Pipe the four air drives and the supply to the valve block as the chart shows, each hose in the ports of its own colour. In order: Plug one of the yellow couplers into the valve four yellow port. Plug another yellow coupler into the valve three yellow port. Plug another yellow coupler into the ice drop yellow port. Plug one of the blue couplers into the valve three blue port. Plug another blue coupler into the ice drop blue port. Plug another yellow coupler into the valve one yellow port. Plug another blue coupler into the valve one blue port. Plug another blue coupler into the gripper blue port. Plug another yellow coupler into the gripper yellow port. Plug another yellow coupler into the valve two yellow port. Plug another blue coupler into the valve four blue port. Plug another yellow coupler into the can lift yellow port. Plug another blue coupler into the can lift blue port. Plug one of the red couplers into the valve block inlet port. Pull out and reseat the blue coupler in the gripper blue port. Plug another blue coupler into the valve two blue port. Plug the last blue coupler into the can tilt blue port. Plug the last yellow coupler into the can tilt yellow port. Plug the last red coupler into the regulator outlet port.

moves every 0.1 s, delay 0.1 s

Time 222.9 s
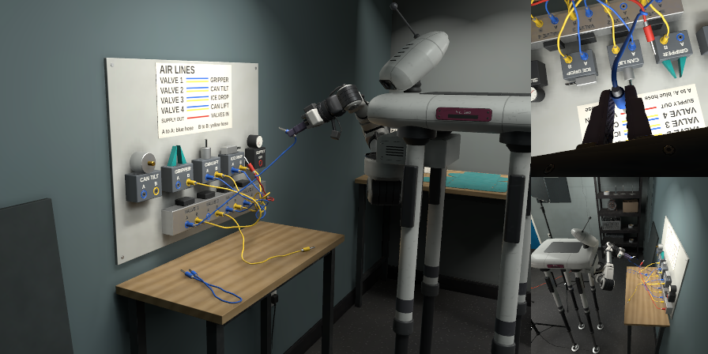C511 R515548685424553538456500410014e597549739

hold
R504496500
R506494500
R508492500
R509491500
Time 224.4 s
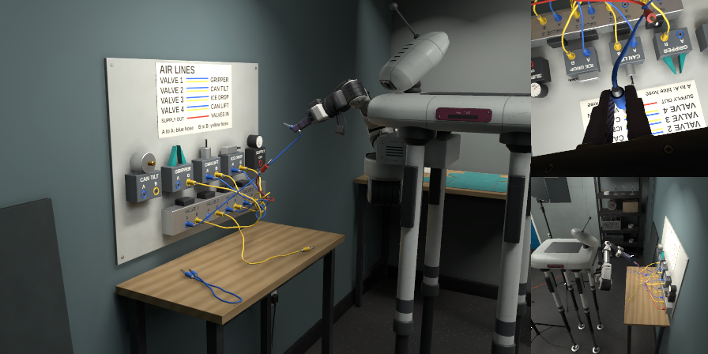C511 R519544685424553537456500410014e602548738

hold
hold
hold
hold
hold
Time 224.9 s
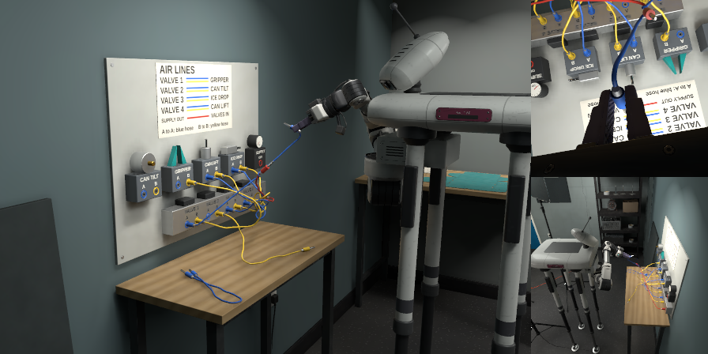C511 R519544685424553537456500410014e602548738

hold
hold
hold
hold
hold
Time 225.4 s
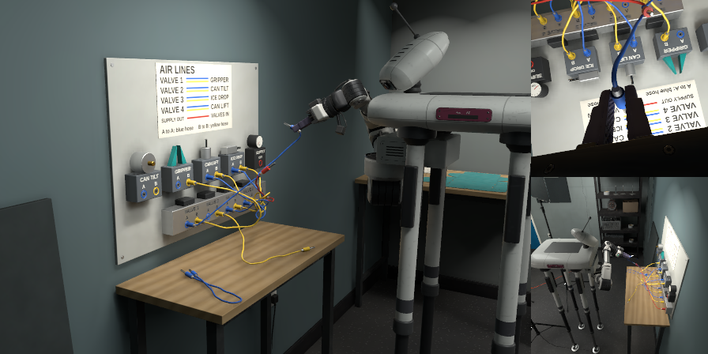C511 R519544685424553537456500410014e602548738

hold
hold
hold
hold
hold
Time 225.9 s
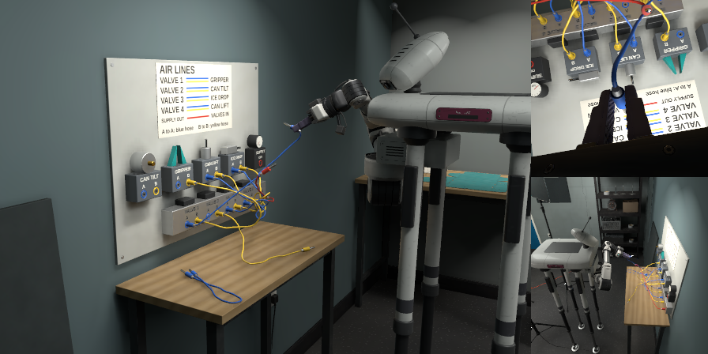C511 R519544685424553537456500410014e602548738

hold
hold
hold
R500496495500498500500
R500493490500495500500
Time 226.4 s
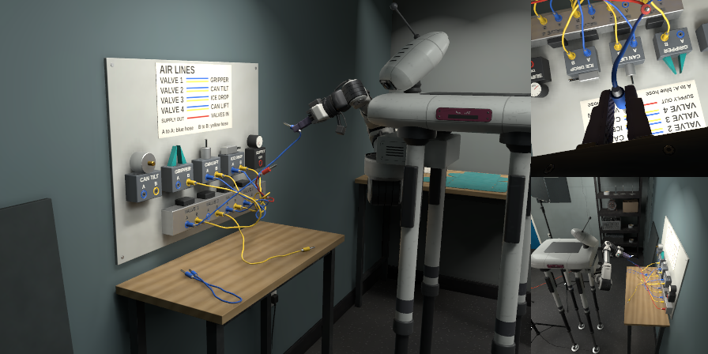C511 R519544685424553537456500410014e602548738

R499490485501493501500
R498489484501492501500
R497490482500492501500
R497490482500492500500
R497490481500492501500
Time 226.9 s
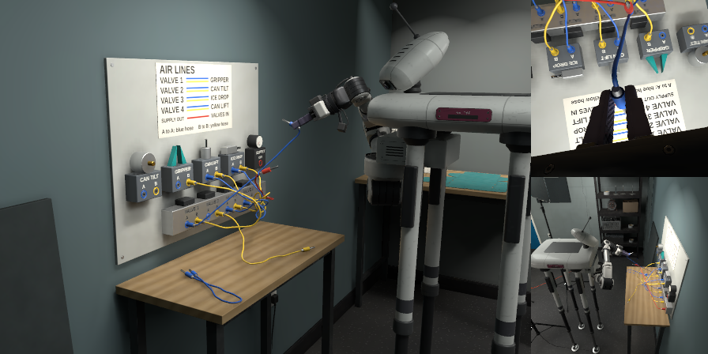C511 R518541679419551529466500406014e598547738

R496491482500492501500
R496492481500493501500
R496492481500493501500
R495492481500494501500
R494493481500494501500
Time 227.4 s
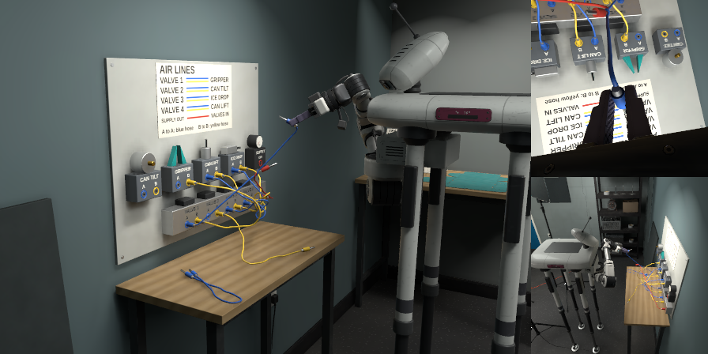C511 R515538670415549519478500402014e592545737

R494493481500494501500
R494494481500493501500
R493495481500494500500
R492495482500494500500
R492495482500494501500e491492495
